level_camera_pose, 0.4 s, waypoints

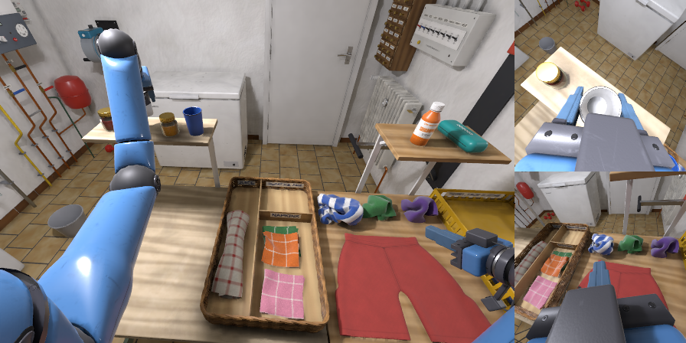R 430 474 313, -26 50 83, 95 0 30, 0. L -377 299 698, -26 78 57, 91 0 42, 61. Base. Head 13 41. Camera 761, 0 66 75, 100 0 0
R607619328474550583595500530000 L406575425474578557591500542061 B500500500 E500500

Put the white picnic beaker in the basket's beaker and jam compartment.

R608619328474550583595500530003 L412564426478578559593500536058
